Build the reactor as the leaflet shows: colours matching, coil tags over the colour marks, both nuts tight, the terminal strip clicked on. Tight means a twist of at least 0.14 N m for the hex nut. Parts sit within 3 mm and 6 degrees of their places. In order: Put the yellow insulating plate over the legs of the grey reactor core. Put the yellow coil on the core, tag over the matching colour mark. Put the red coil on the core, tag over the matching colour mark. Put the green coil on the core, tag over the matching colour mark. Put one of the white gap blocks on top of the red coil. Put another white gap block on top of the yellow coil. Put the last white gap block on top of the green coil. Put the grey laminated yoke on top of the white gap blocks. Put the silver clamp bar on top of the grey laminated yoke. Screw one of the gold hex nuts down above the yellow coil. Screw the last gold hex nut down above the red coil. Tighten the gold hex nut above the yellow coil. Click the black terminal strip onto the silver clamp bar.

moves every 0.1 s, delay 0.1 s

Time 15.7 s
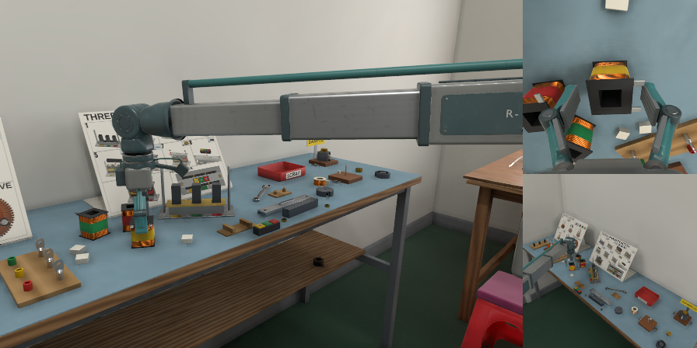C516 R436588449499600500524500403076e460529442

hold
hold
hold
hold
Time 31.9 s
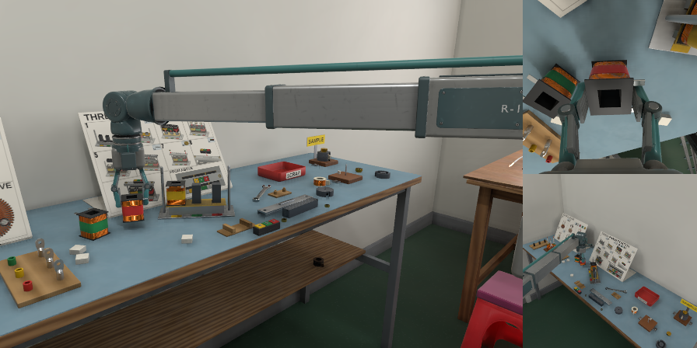C516 R423579471501600500594500534050e446520462

hold
hold
hold
hold
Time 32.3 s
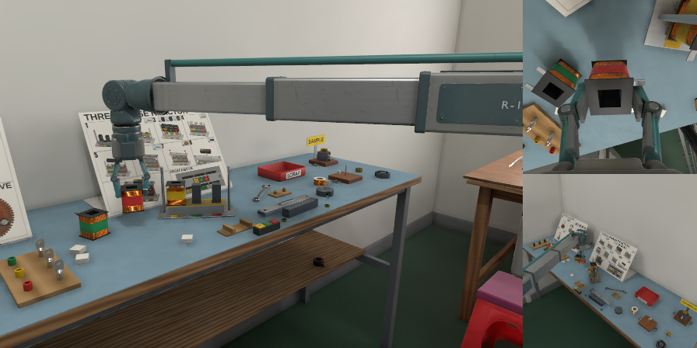C516 R423576471501600500594499534050e447519462

R502485501500506500500
R504470502500514500500
R511455506500524500500
R520447510500534500500
R530448517500543500500
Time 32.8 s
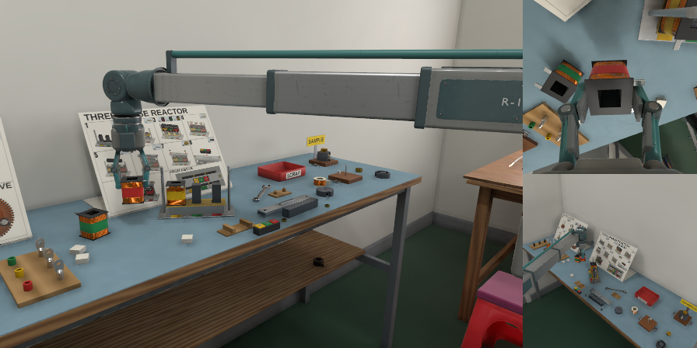C516 R425567472501600499599499517050e449509463

R539452524500549500500
R545461529500553500500
R549469533500556500500
R553478535500557500500
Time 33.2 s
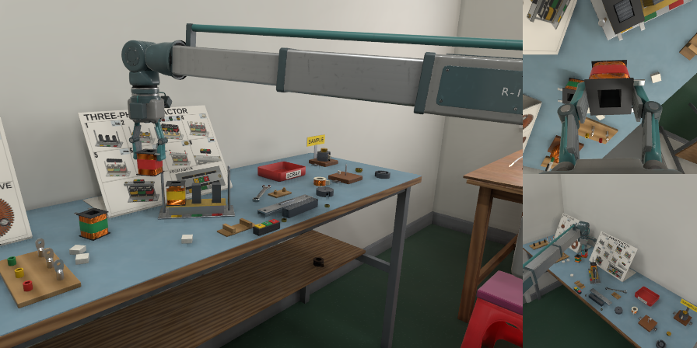C516 R438552480500600499593500463050e462497470

R556486536500556500500
R559492535500554500500
R560497534500550500500
R557506531500544500500
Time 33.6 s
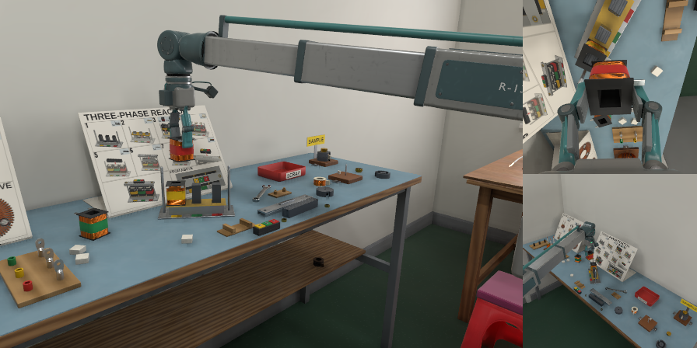C516 R456548492499600499553500416050e480494480

R550516528500537500500
R534529520500525500500
R518538512
R506540504
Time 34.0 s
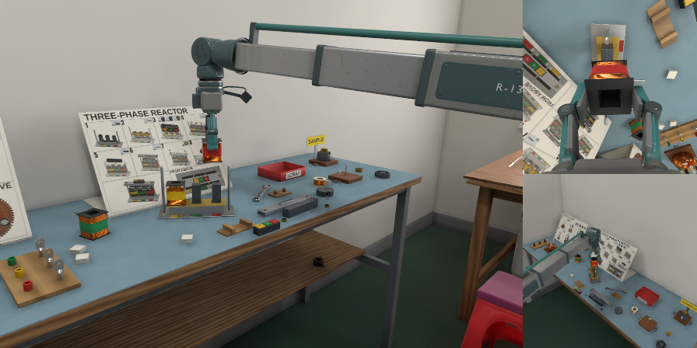C516 R471554500499600499517500402050e492501486

R502534501
R501522500
hold
hold
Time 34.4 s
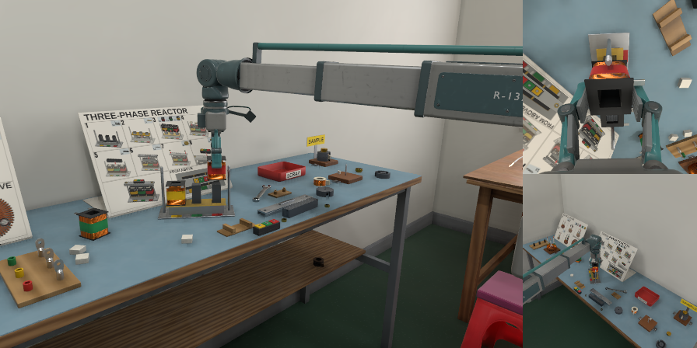C516 R472565501499600500515500401050e492509486

hold
hold
R500502499500500499500
R499505499
R498507500
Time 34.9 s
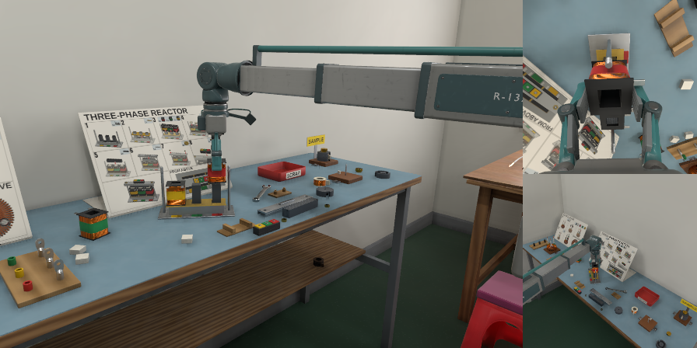C516 R472566501499600500515500401050e492510486

R498508500
R499507500
R500506500
hold
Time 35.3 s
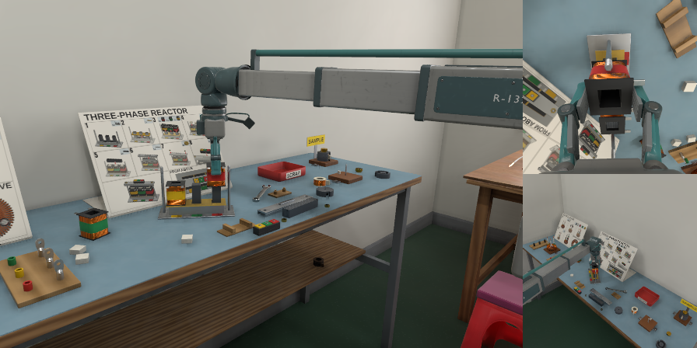C516 R471569501500600500515500401050e491513486

hold
R500499500
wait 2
R500508500
R500518501
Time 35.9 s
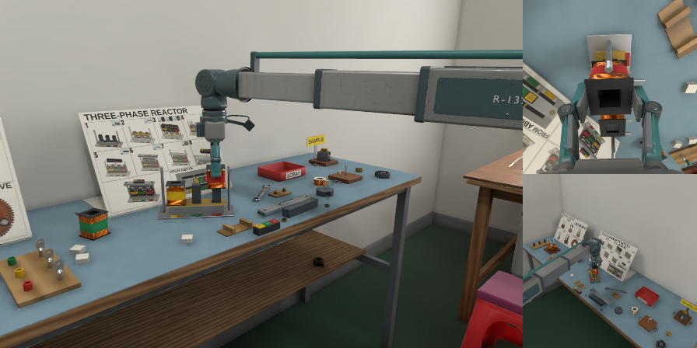C516 R471570501500600500515500401050e491514486

R500527500
R501529500
R501523499
R500515499
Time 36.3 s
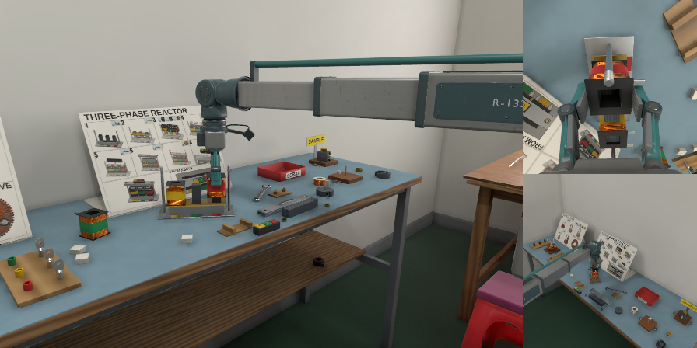C516 R471578501500600499515500401050e491521487

R500507499
hold
hold
R500503500500500500514
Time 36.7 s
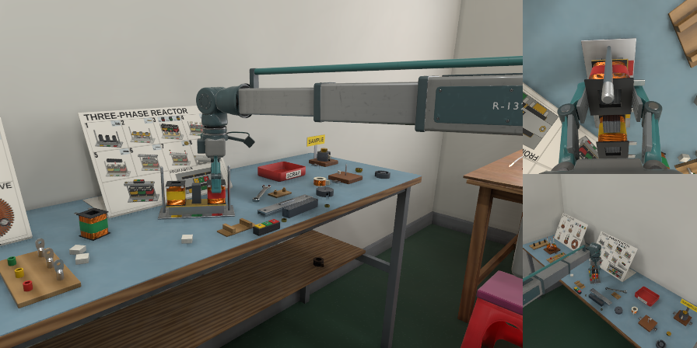C516 R471581501499600500515500401050e491523486

hold
hold
hold
hold
hold
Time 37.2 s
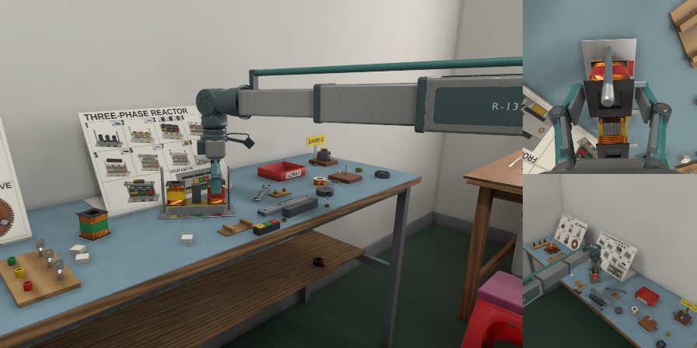C516 R471582501500600500515500401064e491524486

hold
hold
R501484499
R499470497500501500512
R486462489500510500500
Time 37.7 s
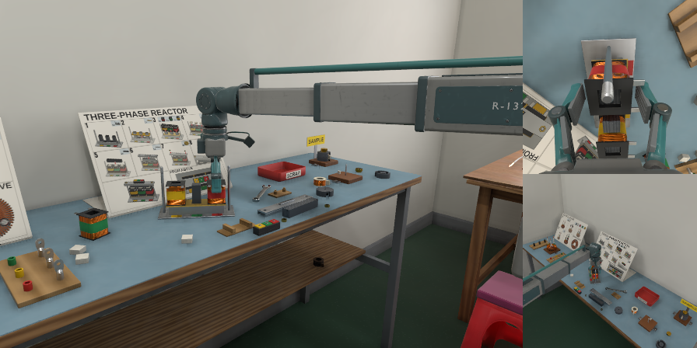C516 R471578501499600500515500401064e492520486

R471466479500522500500
R454476470500535500500
R445486464500545500500
R442495464500552500500
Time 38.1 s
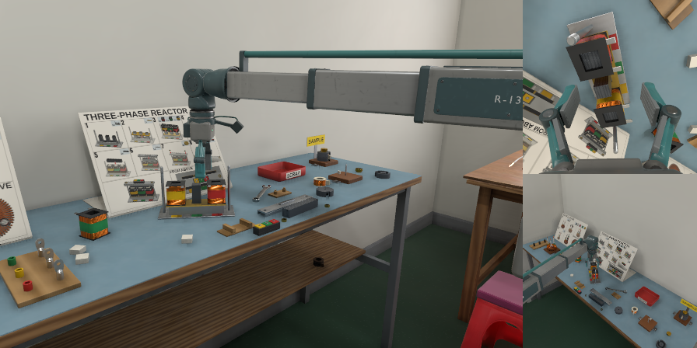C516 R459569492499600500483500402076e480512479

R442500465500558500500
R442502466500561500500
R442501466500562501500
R443502466500562501500
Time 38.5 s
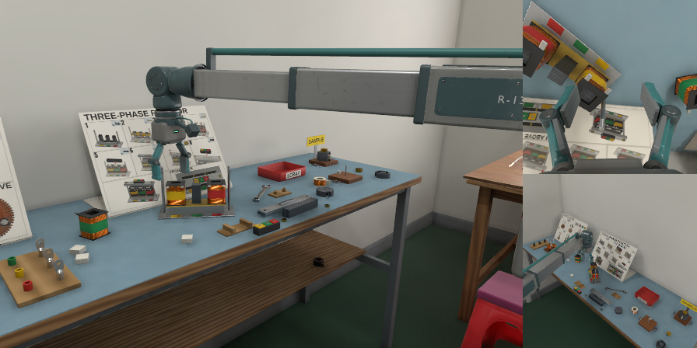C516 R440569481500600501426500433076e462512470

R443504465500562501500
R442508465500561501500
R440511466500560500500
R442514466500554500500
